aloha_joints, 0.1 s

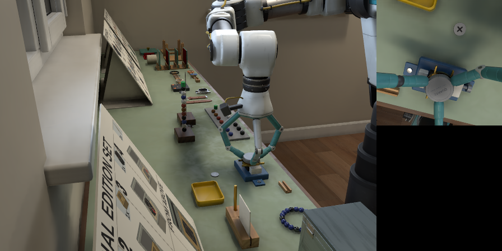R joints 89 5 -93 89 -98 86 0, 440 152 763, 0 0 -100, -9 -100 0, 35, tips 0 -23 166, 21 13 166, -21 11 166. Torso joints 255. Camera 637 915 1213, -5 -92 -40, -100 7 -2
[1.552, 0.083, -1.628, 1.555, -1.716, 1.505, 0.001, 0.20, 0.000, -0.023, 0.166, 0.021, 0.013, 0.166, -0.021, 0.011, 0.166, 0.255]

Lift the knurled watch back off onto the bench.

[1.571, 0.084, -1.650, 1.558, -1.698, 1.484, -0.597, 0.12, 0.000, -0.011, 0.159, 0.005, 0.003, 0.158, -0.004, 0.002, 0.157, 0.255]
